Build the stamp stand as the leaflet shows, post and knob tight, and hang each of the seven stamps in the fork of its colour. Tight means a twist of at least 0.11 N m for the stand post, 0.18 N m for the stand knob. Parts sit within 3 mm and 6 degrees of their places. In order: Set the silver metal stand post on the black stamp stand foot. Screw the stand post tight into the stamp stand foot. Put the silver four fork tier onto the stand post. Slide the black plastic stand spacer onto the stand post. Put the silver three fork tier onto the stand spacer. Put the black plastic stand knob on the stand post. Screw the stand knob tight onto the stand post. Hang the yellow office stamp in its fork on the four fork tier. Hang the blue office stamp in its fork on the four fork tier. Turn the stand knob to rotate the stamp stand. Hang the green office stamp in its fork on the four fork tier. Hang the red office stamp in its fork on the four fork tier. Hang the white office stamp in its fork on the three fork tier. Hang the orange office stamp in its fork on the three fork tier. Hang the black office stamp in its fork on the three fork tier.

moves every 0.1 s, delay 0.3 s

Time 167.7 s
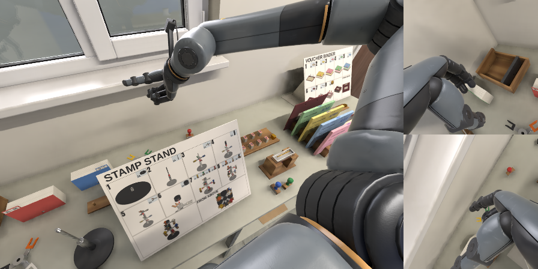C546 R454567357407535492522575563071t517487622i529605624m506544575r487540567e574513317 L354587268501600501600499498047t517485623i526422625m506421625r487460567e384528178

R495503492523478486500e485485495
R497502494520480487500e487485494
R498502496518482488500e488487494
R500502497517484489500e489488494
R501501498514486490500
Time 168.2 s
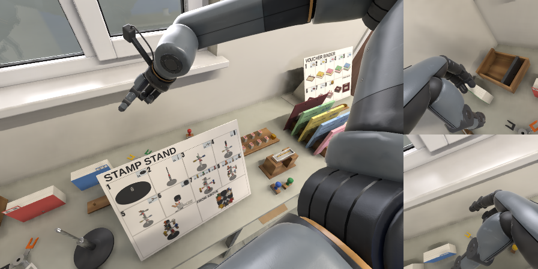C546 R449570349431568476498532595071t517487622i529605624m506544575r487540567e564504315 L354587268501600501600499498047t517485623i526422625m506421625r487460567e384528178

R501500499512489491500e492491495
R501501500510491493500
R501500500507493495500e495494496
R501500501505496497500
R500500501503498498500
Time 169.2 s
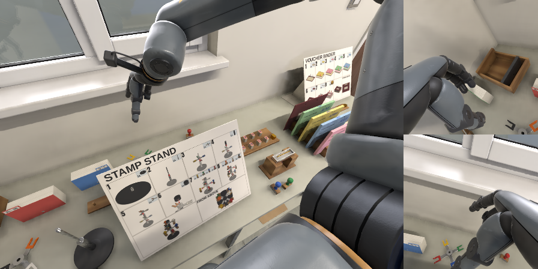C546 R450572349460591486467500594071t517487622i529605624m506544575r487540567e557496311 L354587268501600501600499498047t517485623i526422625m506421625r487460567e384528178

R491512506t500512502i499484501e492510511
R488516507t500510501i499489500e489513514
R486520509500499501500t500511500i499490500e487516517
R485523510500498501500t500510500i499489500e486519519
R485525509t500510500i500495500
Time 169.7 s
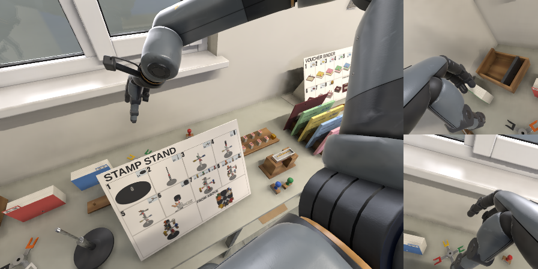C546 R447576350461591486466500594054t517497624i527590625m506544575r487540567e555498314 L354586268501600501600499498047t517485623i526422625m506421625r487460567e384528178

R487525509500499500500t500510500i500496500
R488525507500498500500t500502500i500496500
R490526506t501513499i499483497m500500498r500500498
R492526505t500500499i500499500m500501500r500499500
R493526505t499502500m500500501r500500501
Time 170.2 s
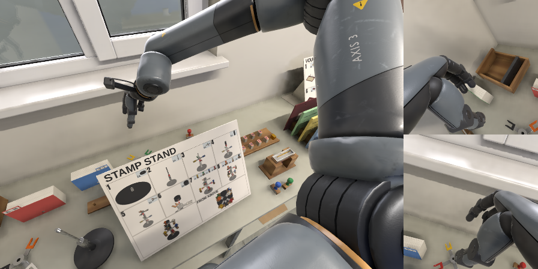C546 R439589355461591484463500593034t517511624i527580625m506544575r487540567e546507322 L354587268501600501600499498047t517485623i526422625m506421625r487460567e384528178

R494527505t499498500m500500501r500500501
R494529504500499500500
R494529504
R495528504
R496529503
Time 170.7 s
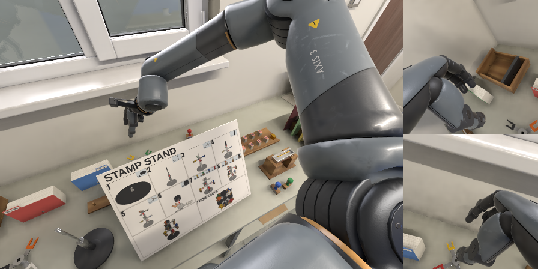C546 R435604358461591484462500592030t517514624i526577625m506544575r487540567e537513326 L354587268501600501600499498047t517485623i526422625m506421625r487460567e384528178

R496529502e483514503
R497526502
R498522501
R499515501
R500511500
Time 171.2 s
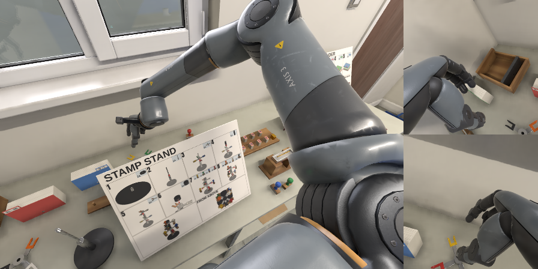C546 R432620360461591483461501592029t517515624i526578625m506544575r487540567e528521329 L354587268501600501600499498047t517485623i526422625m506421625r487460567e384528178

R500505500
hold
R500499500
hold
R500500500
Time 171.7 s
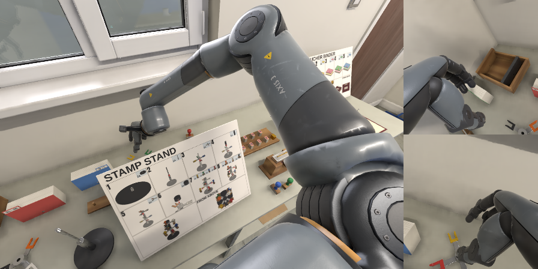C546 R432627360461591483461500592029t517515624i526578625m506544575r487540567e525527331 L354587268501600501600499498047t517485623i526422625m506421625r487460567e384528178

R500503500
R501506500
R501510500
R501514499500501501500
R501518499
R501519499
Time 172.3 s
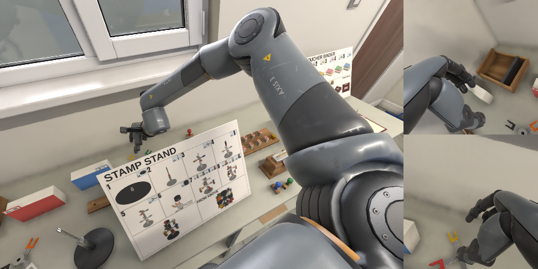C546 R432629360461591483461500592029t517515624i526578625m506544575r487540567e525528331 L354587268501600501600499498047t517485623i526422625m506421625r487460567e384528178

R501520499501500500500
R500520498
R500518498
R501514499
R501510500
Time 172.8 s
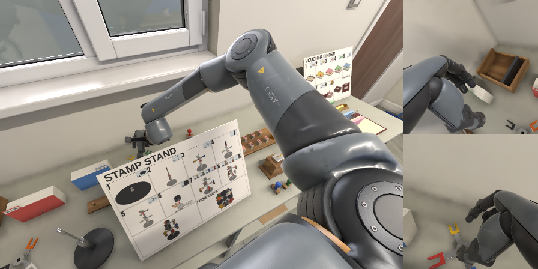C546 R432639359460590484462499592029t517515624i526578625m506544575r487540567e525536333 L354587268501600501600499498047t517485623i526422625m506421625r487460567e384528178

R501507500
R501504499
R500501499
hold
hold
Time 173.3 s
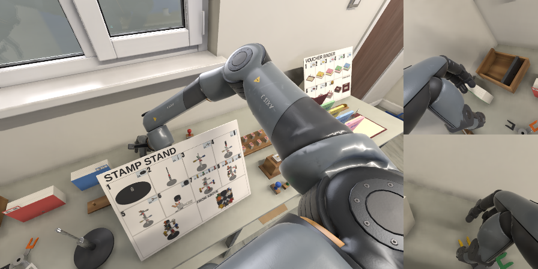C546 R433645359460590484462499592029t517515624i526578625m506544575r487540567e524542334 L354587268501600501600499498047t517485623i526422625m506421625r487460567e384528178

R501499500500498500500
R502497501500496499500
R504496501501494499500e496489498
R506496499501491499500
R508496498500488499500
R510496498500487499500
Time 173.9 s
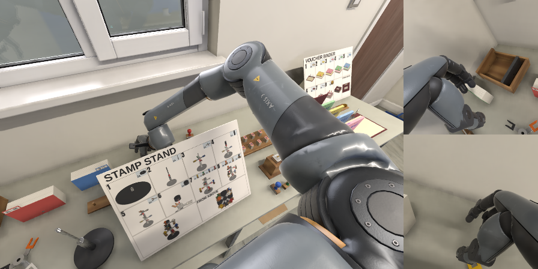C546 R433644359461591483458499591029t517515624i526578625m506544575r487540567e524541334 L354587268501600501600499498047t517485623i526422625m506421625r487460567e384528178

R512496497501487499500
R513497496501487498500
R514499495500487498500
R515499494500488499500
R518501492500489499500
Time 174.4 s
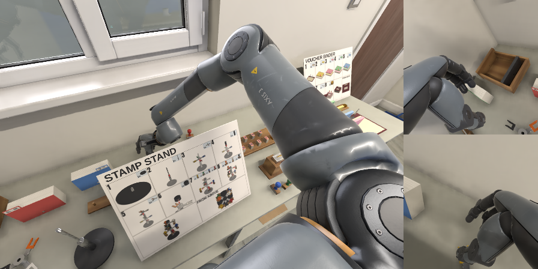C546 R439643357468592477439499579029t517515624i526578625m506544575r487540567e522533332 L354587268501600501600499498047t517485623i526422625m506421625r487460567e384528178

R520502491500489499500
R519502490501490500500
R516502490501492500500
R513502493500494499500
R509502495499496499500
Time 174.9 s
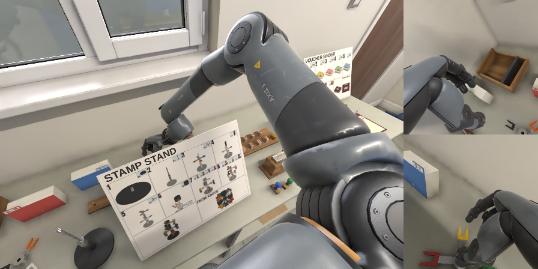C546 R448643353476593471423500563029t517515624i526578625m506544575r487540567e523529331 L354587268501600501600499498047t517485623i526422625m506421625r487460567e384528178

R504501497500498500500
hold
hold
R501501500t500504500i500496500
R501503500t500506499i499495499
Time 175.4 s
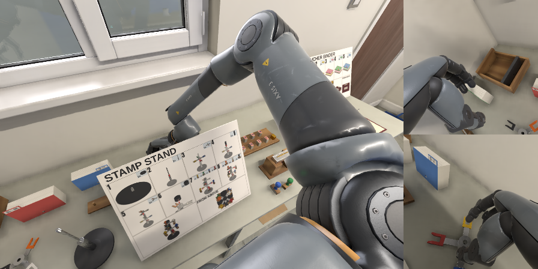C546 R453644350478593470418499557029t517515624i526578625m506544575r487540567e528528332 L354587268501600501600499498047t517485623i526422625m506421625r487460567e385528178

R501505500t500503500i500498500
R501505500t500506500i499494499
R500505501t500499500i500500501
R500505501t500499500i500501500
R501505500499500500500t500498500i500502500
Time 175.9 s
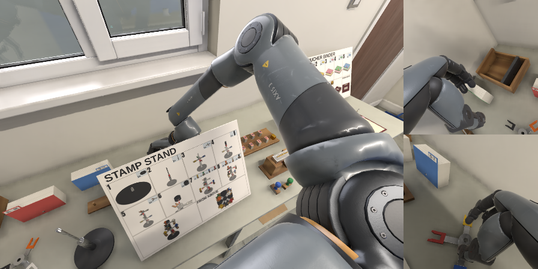C546 R454646350479593470418500557023t517519623i526574625m506544575r487540567e529530332 L354587268501600501600499498047t517485623i526422625m506421625r487460567e384528178

R501505500
R501506500
R500506500
R500506500
R501505500
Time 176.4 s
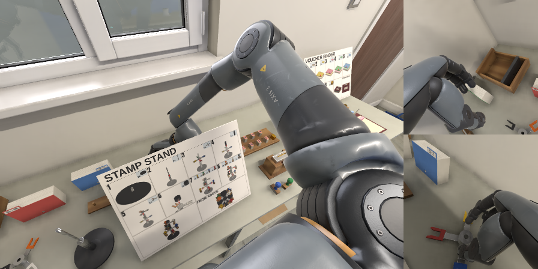C546 R454648350478593469418500557023t517519623i526573625m506544575r487540567e528532333 L354587268501600501600499498047t517485623i526422625m506421625r487460567e384528178

R501505500
R501504500
R500500500
R500500499
hold
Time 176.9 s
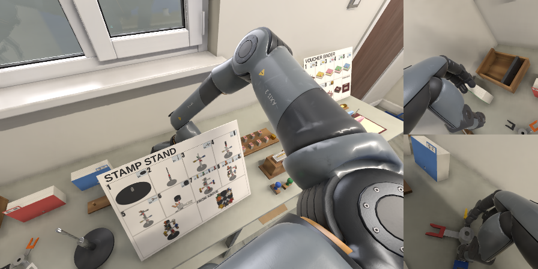C546 R454651350478593469418500557023t517519623i526573625m506544575r487540567e528535334 L354587268501600501600499498047t517485623i526422625m506421625r487460567e384528178

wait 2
R500500500
hold
R499501499498498498500
R498502499496497495500
R498501500498498495500
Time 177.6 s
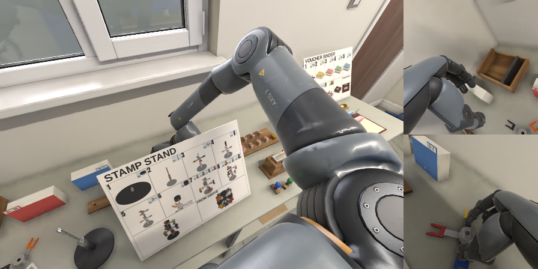C546 R454651350478593469418500557023t517519623i526573625m506544575r487540567e528535333 L354587268501600501600499498047t517485623i526422625m506421625r487460567e384528178

R499500500t499499501
R501500500500500500500
hold
Rt500503499i500499500
Rt500507499i499496500
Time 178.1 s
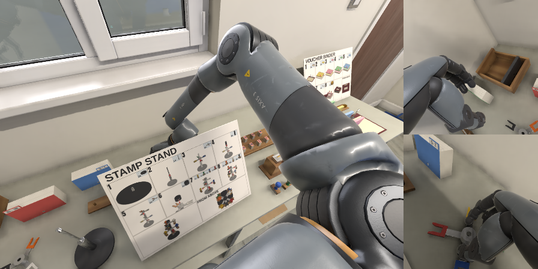C546 R454651350485592465416506554023t517519624i526573625m506544575r487540567e520532331 L354587268501600501600499498047t517485623i526422625m506421625r487460567e385528178

hold
Ri499496500
Rt500503500i500496500
Rt500503500i500496500
Rt500503500i500496500
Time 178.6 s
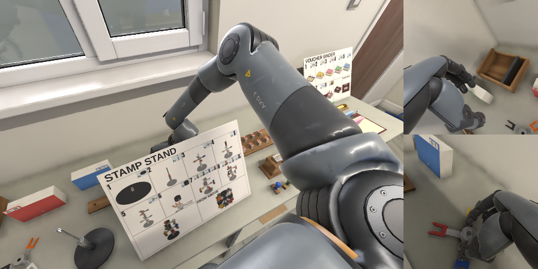C546 R454651350484592465416506554016t517524623i526570625m506544575r487540567e520532331 L354587268501600501600499498047t517485623i526422625m506421625r487460567e385528178

Rt500504500i500496500
Rt500504500i500495500
Rt500504500i500501500
Rt500503499i500496499
Rt500508498i499491497m500500497r500500497
Rt501513496i499485495
Rt501514496i499485495m500500497r500500497
Rt502515496i499485495m500500497r500500497
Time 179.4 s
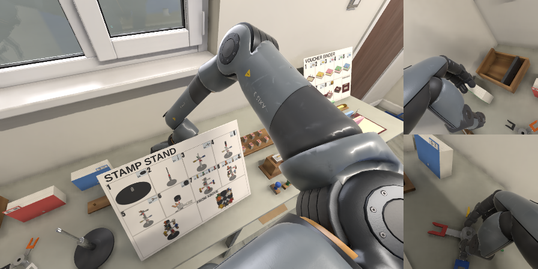C546 R454651350484592465416506554010t517528624i525565625m506544575r487540567e520532331 L354587268501600501600499498047t517485623i526422625m506421625r487460567e384528178

Rm500500497r500500497
Rt502514496m500500497r500500497
Rm500500497r500500497
hold
Rm500500497r500501497
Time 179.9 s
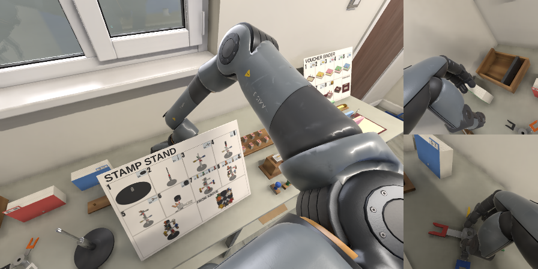C546 R454651350484592465416506554007t517530623i525563625m506544570r487540562e520532331 L354587268501600501600499498047t517485623i526422625m506421625r487460567e384528178

R499498501
R499495501m500500497
R498494501t502513497i499488496m500501498r500501499
R499494501i500496499m500501498r500501499
R499494501t499491503i501510504m500500504r500500504
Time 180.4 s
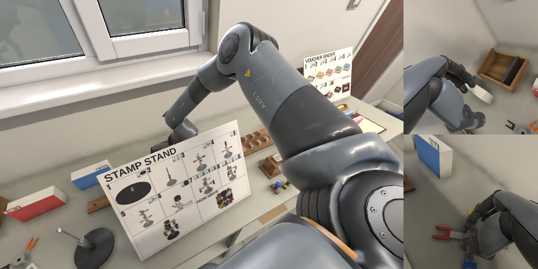C546 R454651350484592465416506554000t517537621i524554622m506544566r487541558e520532331 L354587268501600501600499498047t517485623i526422625m506421625r487460567e384528178

R500502499t499496503i500505504m500499511r500498510
Rt499498502i500503503
Rt500503501i500497501
Rt500505500i499494500
Rt500505500i499494499
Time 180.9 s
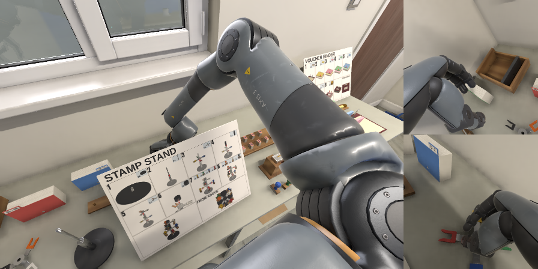C546 R453650350484592465416506554000t517535623i524558625m506543571r487540563e520530330 L354587268501600501600499498047t517485623i526422625m506421625r487460567e384528178

R500498500501499500500t500494500i501506499
R500495501502498500500t500487500i501516500
R500491503502496499500t500481500i502519500
R499487504504494499500t500481500i502519500
R498483504505492499500
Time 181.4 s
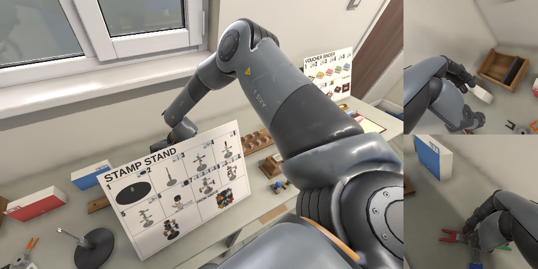C546 R453649350485593466416506553000t517537624i524555625m506544575r487540567e520531330 L354587268501600501600499498047t517485623i526422625m506421625r487460567e384528178

R498482504506490498500
R499484504507489498500i500502500
R500489503506488499500
R500493501505488499500t500499500
R501495501505488500500
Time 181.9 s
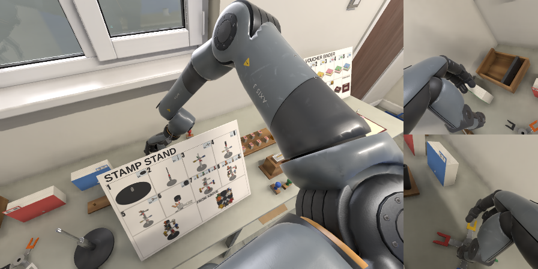C546 R453641352491596473409504541028t517516624i526577625m506544575r487540567e517524327 L354587268501600501600499498047t517485623i526422625m506421625r487460567e384528178

R501497501504487501500
R502498500504487501500
R502498500504488501500
R501498501504488501500
R501498501504487500500
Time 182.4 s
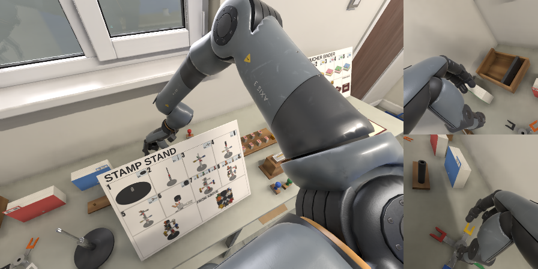C546 R453638353497598481402501519029t517515624i526578625m506544575r487540567e517522326 L354587268501600501600499498047t517485623i526422625m506421625r487460567e384528178

R501498500503487500500
R501499500503488501500
R502499500504488501500
R502499500504487501500
R501499500504487501500
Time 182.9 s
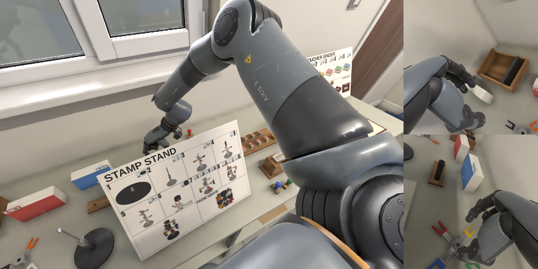C546 R454637354500599487400499494029t517515624i526578625m506544575r487540567e517522327 L354587268501600501600499498047t517485623i526422625m506421625r487460567e384528178

R501499499504488501500
R501499499504488500500
R501499500503489500500
R501499499503490501500
R500500499503492501500
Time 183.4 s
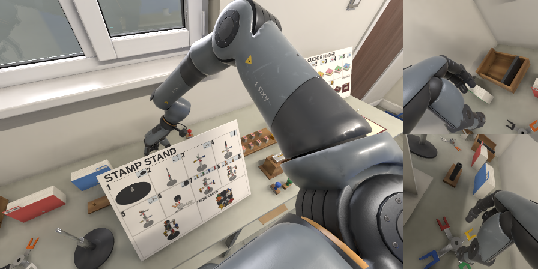C546 R455637354500600495404499471029t517515624i526578625m506544575r487540567e517523327 L354587268501600501600499498047t517485623i526422625m506421625r487460567e384528178

R500500500502494500500
R500500500501496500500
hold
hold
hold
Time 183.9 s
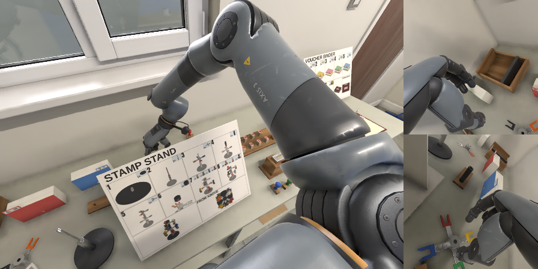C546 R455636354500600500410500456029t517515624i526578625m506544575r487540567e517524327 L354587268501600501600499498047t517485623i526422625m506421625r487460567e384528178

Rt500499500i500501500m500500501
Rt500493501i501508502m500501512
Rt500484501i501515501m500515534
Rt500477499i502523499m500537546
Rt500479497i502521497m500558536
Rm500545516
Rm500528501
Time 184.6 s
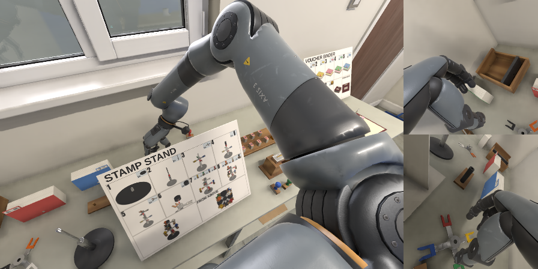C546 R455637354500600500411500455048t516504625i527589627m506549598r487540567e517524327 L354587268501600501600499498047t517485623i526422625m506421625r487460567e384528178

Rm500512499
hold
hold
hold
hold
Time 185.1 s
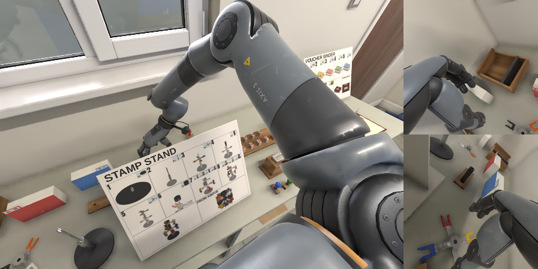C546 R455637354500600500411500455096t516488622i529605624m506605624r487540567e517524327 L354587268501600501600499498047t517485623i526422625m506421625r487460567e384528178

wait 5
R500501500t500511502i500495501m500495500
R500503500t500516502i499490501m500489500
R500505500499500500500t500517501i499489500m500488500
R500507500t500512500i499492499m500488500
R500509500499500501500t500511500i499492499m500488500
R499510500t500509500i499489500m500488500
R499510500500500501500t500509500i499488500m500488500
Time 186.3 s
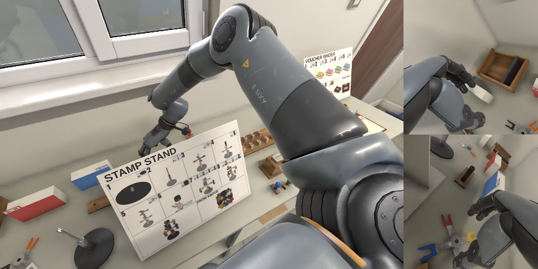C546 R455638354500600499411499455074t516504624i528593625m506596624r487540567e516525328 L354587268501600501600499498047t517485623i526422625m506421625r487460567e384528178

R499509500500500501500t500505500i500499500m500499500
R500509499499500501500t501517498i500496500m500495499r500500498
R500508500t500501500i500496500m500496500r500501500
R500506500t501509499i499491499m500492499r500500499
R500504500500500501500t500493501i500497500m500498501r500500501
